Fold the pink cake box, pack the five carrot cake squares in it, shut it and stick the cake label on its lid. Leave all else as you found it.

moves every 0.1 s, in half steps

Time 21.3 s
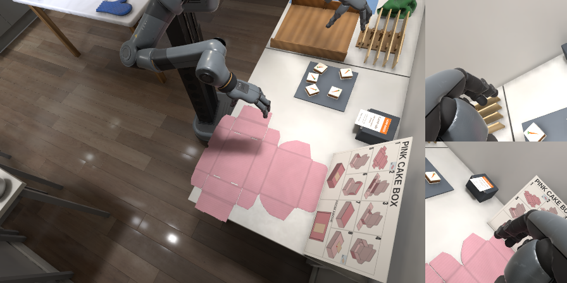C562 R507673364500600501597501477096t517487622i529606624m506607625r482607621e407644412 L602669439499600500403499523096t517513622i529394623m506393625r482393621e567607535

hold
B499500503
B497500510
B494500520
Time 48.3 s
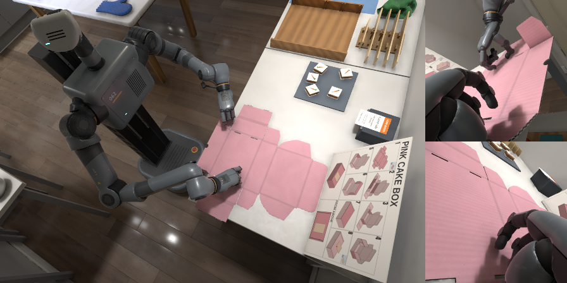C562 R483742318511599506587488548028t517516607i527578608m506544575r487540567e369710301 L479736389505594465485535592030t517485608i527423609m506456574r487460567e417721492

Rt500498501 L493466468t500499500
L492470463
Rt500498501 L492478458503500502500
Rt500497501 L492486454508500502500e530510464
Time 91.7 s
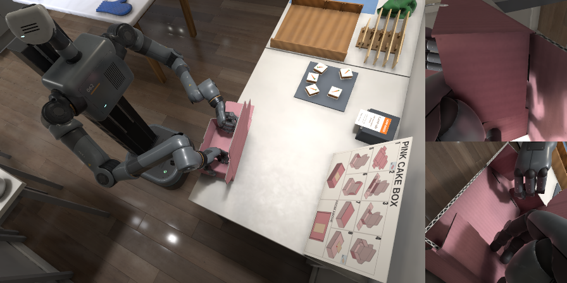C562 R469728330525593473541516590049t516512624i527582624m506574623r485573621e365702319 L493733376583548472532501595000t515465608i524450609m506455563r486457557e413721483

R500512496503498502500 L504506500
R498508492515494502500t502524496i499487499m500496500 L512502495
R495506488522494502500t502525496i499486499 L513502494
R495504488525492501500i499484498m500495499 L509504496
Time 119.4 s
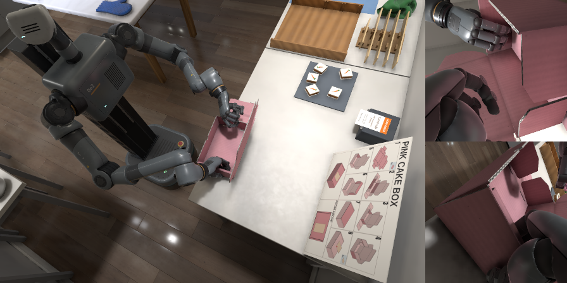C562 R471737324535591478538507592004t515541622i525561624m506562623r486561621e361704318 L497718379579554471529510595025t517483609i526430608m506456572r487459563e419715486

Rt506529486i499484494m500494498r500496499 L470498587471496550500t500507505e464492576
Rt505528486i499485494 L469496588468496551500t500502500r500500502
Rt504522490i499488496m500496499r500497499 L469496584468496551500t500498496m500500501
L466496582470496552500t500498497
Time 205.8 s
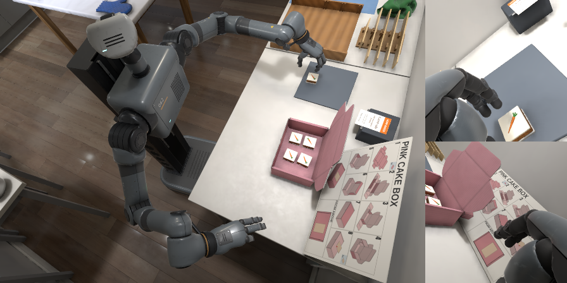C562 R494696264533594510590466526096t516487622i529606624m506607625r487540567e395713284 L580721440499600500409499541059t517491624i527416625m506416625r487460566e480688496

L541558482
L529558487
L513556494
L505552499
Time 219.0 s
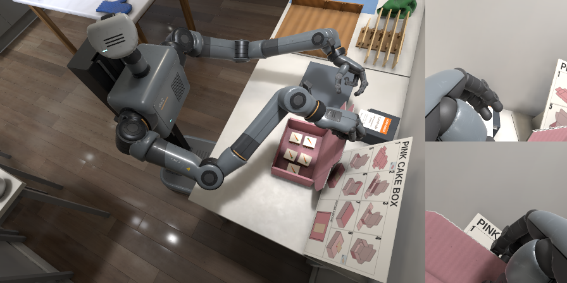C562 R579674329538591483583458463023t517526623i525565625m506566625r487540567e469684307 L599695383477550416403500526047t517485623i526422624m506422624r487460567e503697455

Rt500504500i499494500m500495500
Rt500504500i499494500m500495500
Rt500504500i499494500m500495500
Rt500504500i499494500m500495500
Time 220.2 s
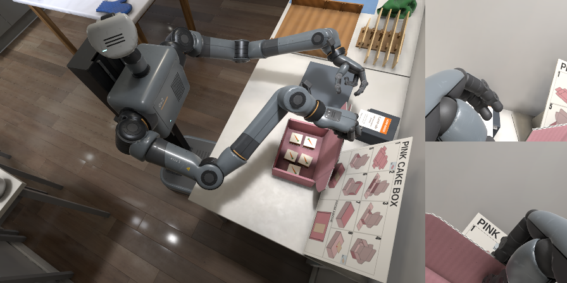C562 R578674329539591483583458463001t516532624i524549625m506549621r487540564e469684307 L599695383477550416403500526047t517485623i526422624m506422624r487460567e503697455

R472506512484500468500t503521493i500495497m500499500r500500497
R459512515477500452500t503519493i500495497m500498499r500500497
R456522516476500446500
R463532515478500447500i500495497r500500497e445552468
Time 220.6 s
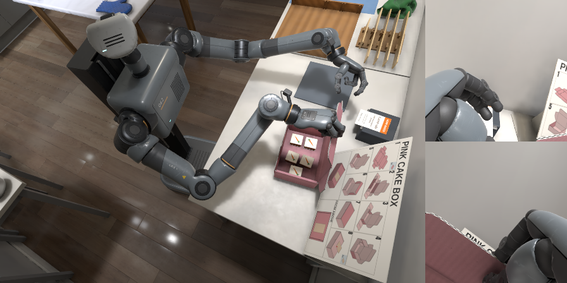C562 R571675332566569471563428471000t516533623i524549625m506550622r487540560e461695301 L599694383477550416403500526047t517485623i526422624m506422624r487460567e503697455

R470542515475500448500e450542471
R477550512475500448500e457534479
R483556509477500449500t503516495i500495497m500495498r500501498e467526485
R490560506477498449500
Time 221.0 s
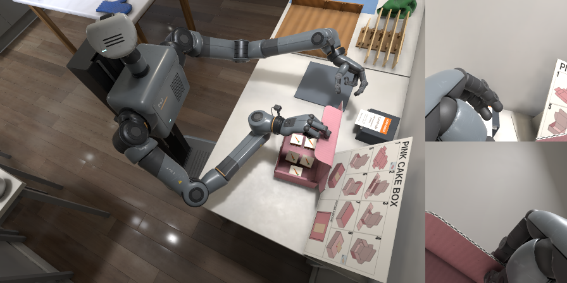C562 R565682335586533461530406486000t517536622i524550625m506551622r487541558e452702297 L599694383477550416403500526047t517485623i526422624m506422624r487460567e503697455

R499560502476498451500i500494497m500494497r500501499
R504550500480498463500
R504528500491498483500i499493497r500502499
hold
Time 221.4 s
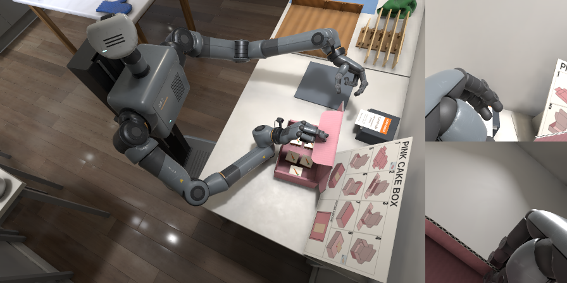C562 R565687335591508459508400497000t517535623i524551625m506551622r486543556e452703298 L599694383477550416403500526047t517485623i526422624m506422624r487460567e503697455

hold
hold
R503508499t502512496i500496498m500495497
R496504502500500507500t501505499i500498500m500498499
R468496511512496528500t500499500i500501500m500501500
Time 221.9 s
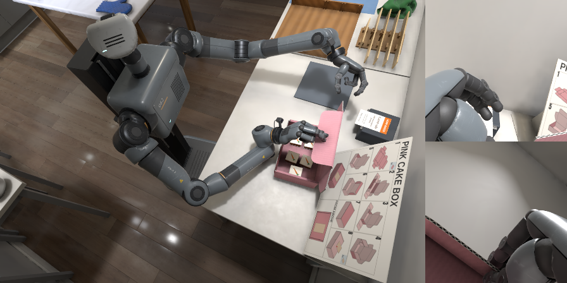C562 R565687335591510459509400497000t517535623i524551625m506551622r486543556e451704297 L599695383477550416403500526047t517485623i526422624m506422624r487460567e503697455

R436488518523490551500t500499500i500501500m500501500e448520467
R427486490532480560500t500498500i500499500m500501500e433510449
R434490450538474562500t500498500i500499500m500501500e422490428
R449496426541470557500t500495500i500503500m500504500r500499501e421466421
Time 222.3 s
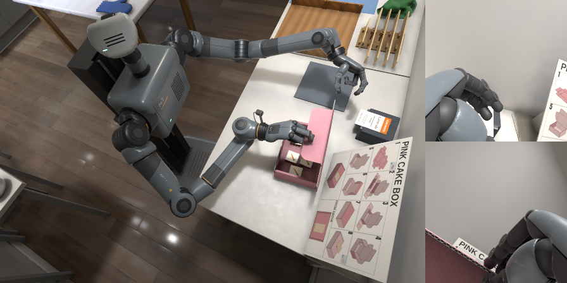C562 R551686333582553478549415480007t517532623i524555626m506556624r486543556e438705287 L599694383477550416403500526047t517485623i526422624m506422624r487460567e503697455

R459502420540470554500t500489500i501513499m500511500r500499505e422446419
R465504421541472549500t500484500i502520499m500518500r500499505e425430426
R470504422542476543500t500483500i502520499m500523499r500499505e429420435
R473508419542480539500t500490500i501514499m500520499r500499505
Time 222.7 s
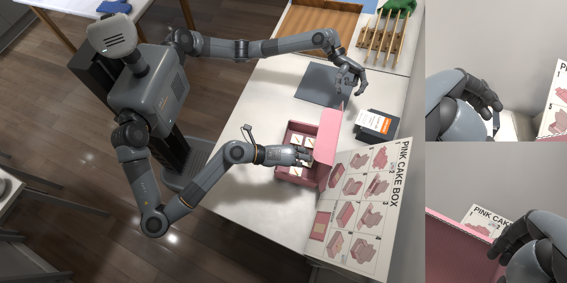C562 R543688317558580514580447472040t517517623i526572626m506575624r487542561e421691271 L599695383477550416403500526047t517485623i526422624m506422624r487460567e503697455

R480512404550488529500t500497500m500506500r500499505
R487516392560496521500t500501500m500497501r500499504
R499520391564504514500m500494501
R515520395562510509500
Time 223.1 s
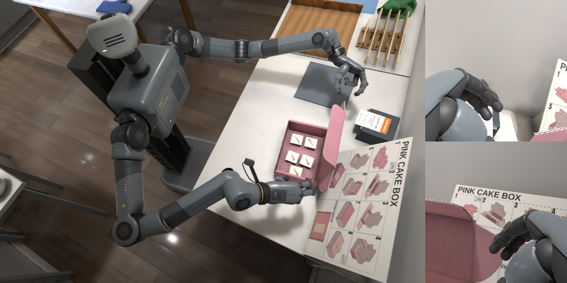C562 R539691296544574550588475460048t517514623i526578625m506580624r487540566e408679265 L599694383477550416403500526047t517485623i526422624m506422624r487460567e503697455

R546520411556512507500
R575520433547510507500
R584520456538506506500
R575518475527506505500
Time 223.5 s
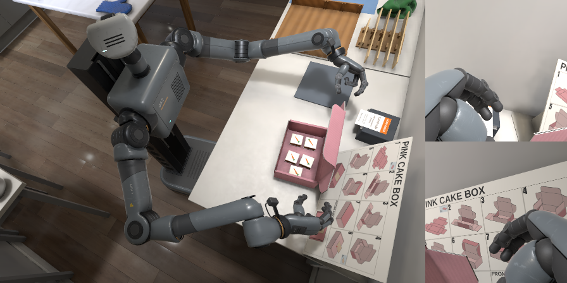C562 R553695281545553571586495449048t517515623i526579625m506579624r487540567e419682267 L599695383477550416403500526047t517485623i526422624m506422624r487460567e503697455

R546510490515504502500
hold
hold
hold
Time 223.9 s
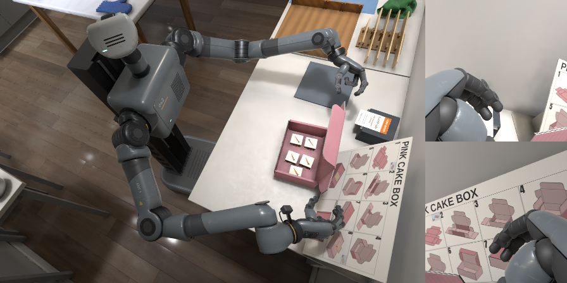C562 R558695279546549574585499448048t517515623i526579625m506579624r487540567e425684269 L599695383477550416403500526047t517485623i526422624m506422624r487460567e503697455

hold
R502502501
R502502501
hold
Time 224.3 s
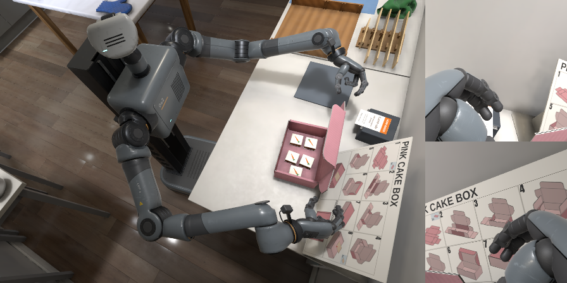C562 R559696279546549574585499447048t517515623i526579625m506579624r487540567e425684269 L599695383477550416403500526047t517485623i526422624m506422624r487460567e503697455

hold
R515500534508500495500 L487502467489496503500
R528500567518498490500 L472506433481494505500
R530502576520498489500e520526517 L468508421478494506500
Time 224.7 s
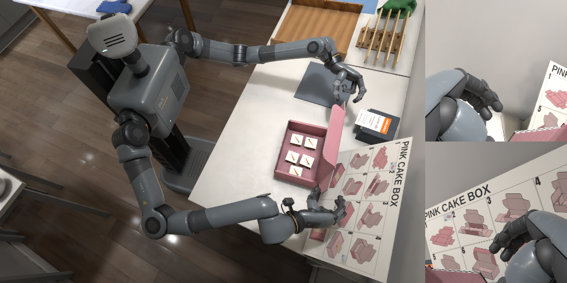C562 R562696288547541578586500448048t517515623i526579625m506579624r487540567e427687271 L596695374479542412403500523047t517485623i526422624m506422624r487460567e501701453

R524500565518500490500e517522515 L470506429479494504500
R514498543511500493500e510516511 L479504457486496504500
L491500488
hold
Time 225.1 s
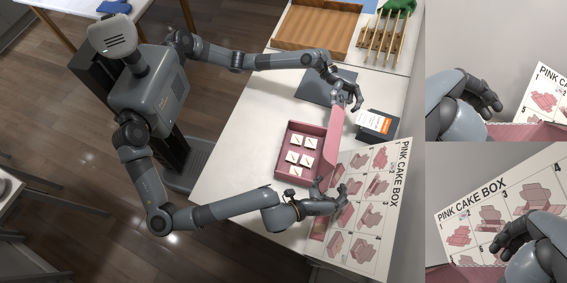C562 R565695296549534581586500448048t517515623i526579625m506579624r487540567e430690273 L592695366480534408402499521047t517485623i526422624m506422624r487460567e498707450

L500500500
hold
hold
R498498499
hold
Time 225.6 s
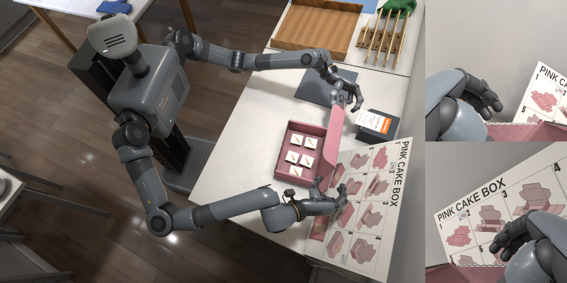C562 R565695296549534581586500448048t517515623i526579625m506579624r487540567e430690273 L592695366480534408402499521047t517485623i526422624m506422624r487460567e498707449

hold
hold
Rt500505500i499494499m500495500 Lt500495500i500504500m500505500
R498500499 L500502500
Ri499495500m500495500 Li500504500m500505500
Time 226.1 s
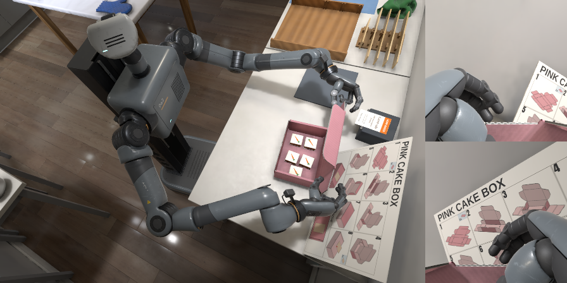C562 R565695295549534580586500448039t517519623i526573624m506574624r487540567e429690273 L592696366480534408402499521039t517481623i526425624m506426624r487460567e498707449

Rt500504500i500496500m500495500 Lt500497500i500504500m500505500
Ri500496500m500496500 Lt500497500i500504500m500504500
Rt500504500i500495500m500496500 Lt500497500i500504500m500505500
Rt500504500i500496500m500496500 Lt500497500i500504500m500505500
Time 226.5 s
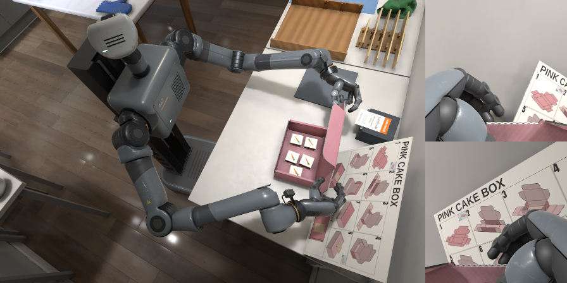C562 R565695295549534580586500448030t517522624i525568624m506569624r487540567e429690273 L592696366480534408402499521031t517478623i526430624m506432624r487460567e498707449

Rt499504500i500496500m500496500 Lt500497500i500504500m500505500
Rt499504500i500496500m500496500 Lt500497500i500504500m500505500
Rt500504500i500496500m500496500 Lt500497500i500504500m500505500
Rt500504500i500496500m500496500 Lt500497500i500504500m500505500
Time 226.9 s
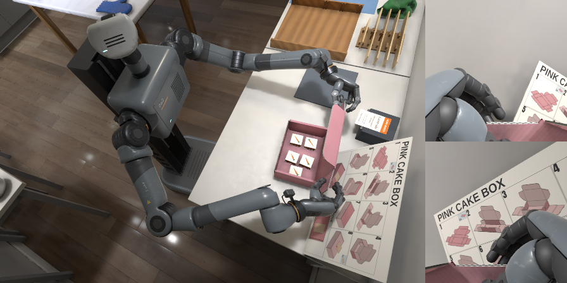C562 R565695295549534580586500448020t517527624i525564624m506564624r487540567e429690273 L592696366480534408402499521022t517475623i525435624m506438624r487460567e498707449

Rt500504500i500496500m500495500 Lt500496500i500504500m500505500
Rt500504500i500496500m500495500 Lt500496500i500504500m500505500
Rt500505500i500495500m500495500 Lt500496500i500504500m500505500
Rt500505500i500495500m500495500 Lt500496500i500504500m500505500
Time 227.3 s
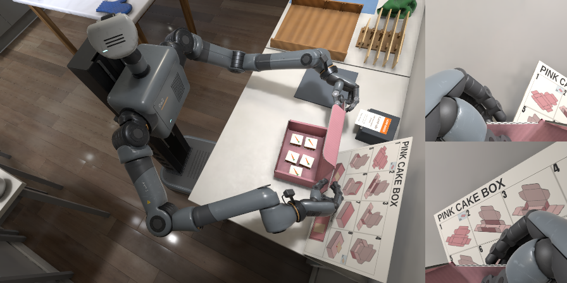C562 R565695295549534580586500448010t517532624i525558625m506558624r487540567e429690273 L592696366480534408402499521012t517470623i525439624m506444625r487460567e498707449

Rt500505500i500495500m500495500 Lt500496500i500504500m500505500
Rt500505500i500495500m500495500 Lt500496500i500504500m500504500
Rt500505500i500495500m500495500 Lt500496500i500504500
Rt500502500i500498500m500499500 Lt500496500i500504500
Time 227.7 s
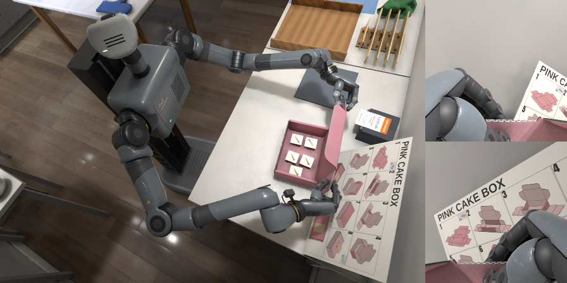C562 R565695295549534580586500448001t517536624i524553625m506553625r487540567e429690273 L592696366480534408402499521004t517466624i524444625m506448625r487460567e498707449

Rt501506498i500498499m500498499r500500499 Lt500501500i500505500
Rt501512495i500495497m500496497r500500497 Lt500498499i500501499m500502499
Rt502516494i499493497m500494496 Lt500492498i500502499m500505498r500500498
Rr500500497 Lt501486496i500504498m500507497r500500497
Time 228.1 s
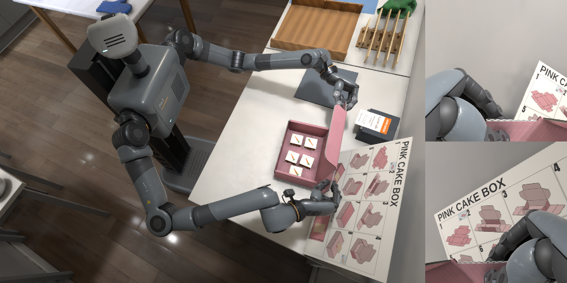C562 R565695296549534581586500448000t517538623i524553624m506553624r487540564e429690273 L592696366480534408402499521000t517464623i524447624m506449625r487460566e498707449

Ri499492497m500493497r500500497 Lt501485495i500505498m500508496
Rr500500497 Lt502486495i500506498m500509495r500500497
R500500500r500500497 L499500502r500500497
R500502500r500500497 Lr500500497
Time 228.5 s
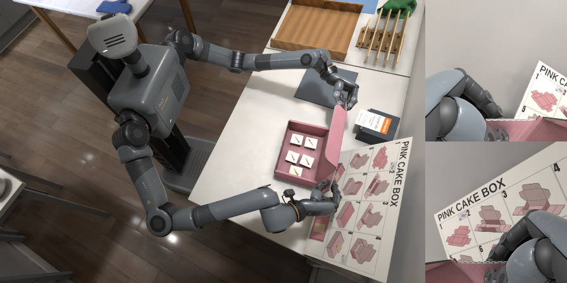C562 R565695296549534581586500448000t517538623i524553624m506552624r487540560e429690273 L592696366480534408402500521000t517463623i524448624m506449625r487460562e497707449

L501502503r500500497
R496504500500508500500r500501498 L495502504500492500500
R486502508500520500500 L486500508500478500500r500499497
R477500515500528500500e470562524 L476498509500470500500
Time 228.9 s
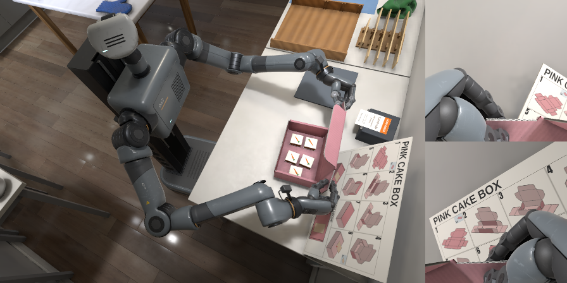C562 R563695296556534575580499440000t517538623i524553624m506553624r487541558e427692273 L591696367490534407401500511000t517463623i524448624m506449625r487459559e495710451

R476500521500534500500r500501499e479604560 L470498508500464500500
R478500526500544500500e491620590 L465498500500458500500r500499498
R479498532501550498500 L461496491500452500500
R482498538503552499500 L459496483499450502500e433552428
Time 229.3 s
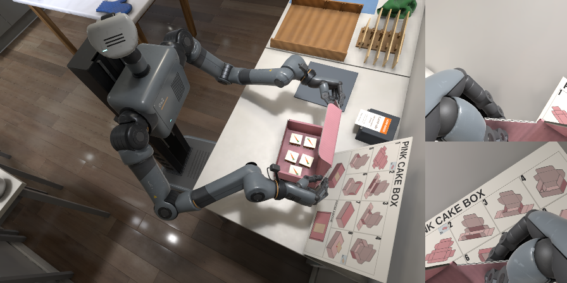C562 R559695299578534553556499417000t516539623i524553624m506554625r487542557e424714289 L585695368521535409403500478000t516462622i524448624m506448625r487458557e482721447

R488498544503552499500m500491495r500501499 L461496472497450501500e444538430
R496498551501552498500 L464496463498450499500e459522436
R504500553501552498500 L467496457498450499500e474510441
R511502555501550498500e552506573 L471498450498450499500e494498448
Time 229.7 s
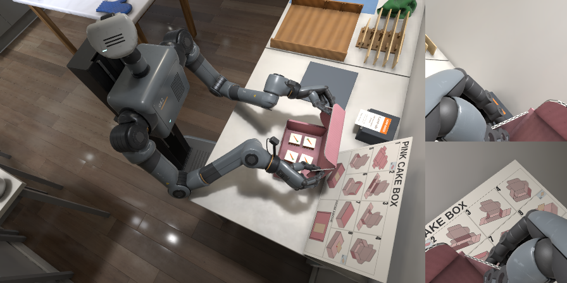C562 R558694307592534519520500402000t517538623i524554625m506553623r486543556e431725310 L580695364554535423418500443000t518463623i524447624m506449624r487458556e473727434

R504508553501540498500t501513495m500494497e538500550 L465504456497460498500e502496473
R483520545500518496500e497510533 L454516475495482497500e493506517
R463534543501502494500t501514495m500492497e458522517 L444532493493500496500e471518541
R454546538502492492500e436526502 L441542502493510496500e450524549
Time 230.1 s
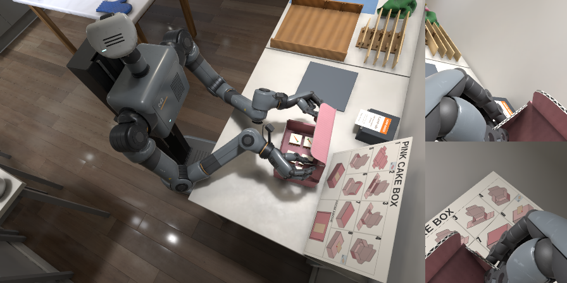C562 R551698313596529504504498400002t517539623i524558626m506557626r486543556e431727317 L570698364566530432428501431003t517462622i524442625m506444627r487458556e470728435

R457554530502484492500 L446550505492518498500
R461562523503476495500 L455558509492524498500
R466570515504472498500 L465566512494528499500
R472572509503468499500 L476570514496532500500m500516492r500499500
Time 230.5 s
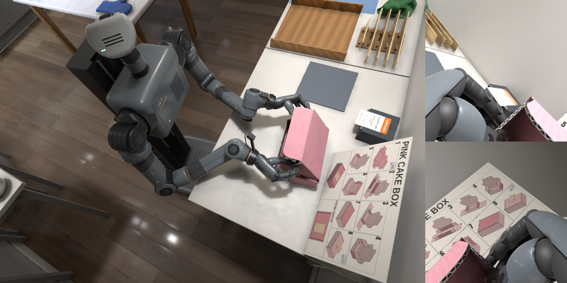C562 R541708316596524517518498402003t517538623i524558626m506558626r486543556e413731315 L561708368557524422419501441004t516464623i524443625m506443627r486458556e457732448

R483560506503470499500e435494464 L485560510497530501500e477494567
R496534507 L494534499
R503516506i499489496 Lt504483495i499508497
hold
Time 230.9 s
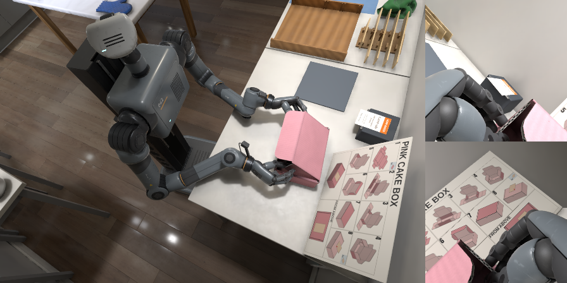C562 R538713316594522525526498403005t515536623i524557626m506558626r486543556e405731311 L559713370551523417415501448007t516467623i524444625m506443627r486457556e453732456

hold
Rt502510497i500494498m500494497
Rt500501500i500499500m500499500 L501508491500506504500t505481494i499507497
Rt500499500i500501500m500501500
R506506506501494503500t500499500i500501500m500502500
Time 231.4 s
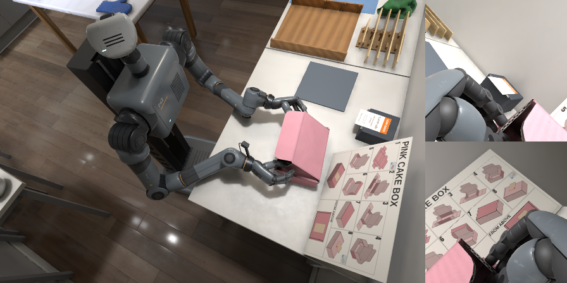C562 R538714317594523526527499404009t515533624i525560626m506559626r486543556e404731311 L559713370551523417414501448007t516467624i524444624m506443627r486457556e453732456

Rt500499500i500501500m500503500
Rt500498500i500502500m500503500
Rt500492499i501508499m500508499r500499503
Rt501486499i501515499m500511499r500499505
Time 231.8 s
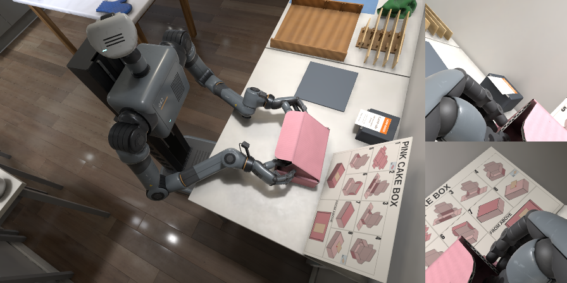C562 R539714317593523527528499404020t515529624i525566625m506565626r486543558e404730311 L559713370550523417414501448007t517467624i524445624m506444627r486457556e453732456

Rt501484500i502518498m500514499r500499505 Lt505481494i499506498
Rt501483500i502522496m500516499r500499505
Rt501488500i502517497m500513499r500499505
Ri500504501m500507500r500499504 L500502500
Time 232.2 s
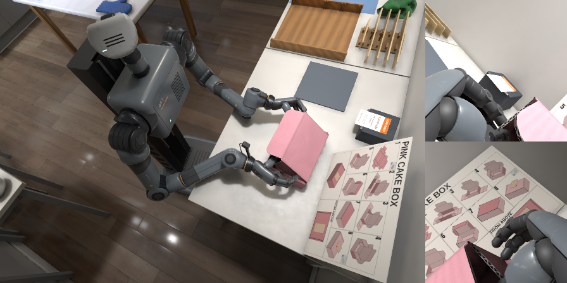C562 R539714317593523528529499404059t517510623i528590622m506583624r487541564e405730310 L559714369549523416414500449001t519463623i524445624m506446626r486457556e454732456

Rt500498500i500496502m500502500r500499503
Rt500501500
Ri500496501
hold
R500498500 Lt502485495
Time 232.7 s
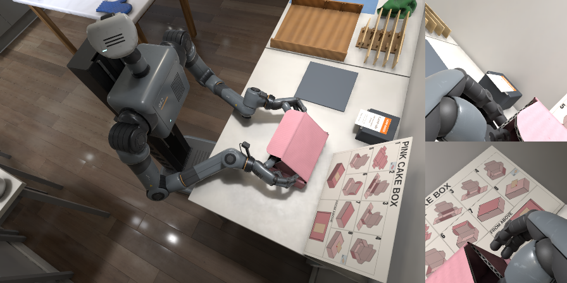C562 R539714317593523528529499404057t517510623i527583625m506583625r487540566e405730310 L559714369549523416414500450002t519464623i524445624m506446626r486457556e454732456

hold
hold
hold
R479494499
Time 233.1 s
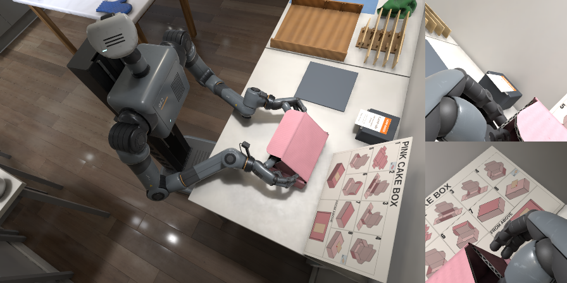C562 R539714317593523528529499404056t517510623i527583625m506583625r487540566e405730310 L559714369549523416414500450002t519464623i524446624m506446626r486457556e454732456

R437486497
R412478480e414488480
R416474453499498502500e414472461
R446468442491488511500e441450423
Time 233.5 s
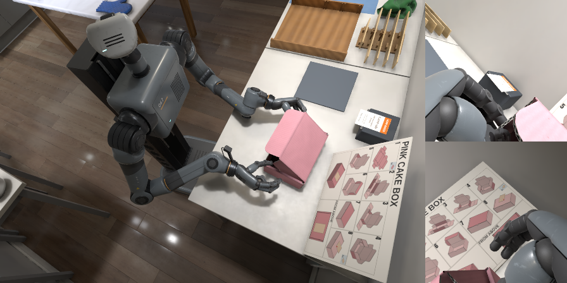C562 R522709311592525529530499405056t517510623i527583625m506583625r487540567e389727306 L559714369549524416414500450001t519463623i524446624m506446626r486457556e454732456

R481454457478468526500e486412366
R510440476468454539500e530368332 Lt501485495m500514493
R525436489462448545500
R532438500461448547500
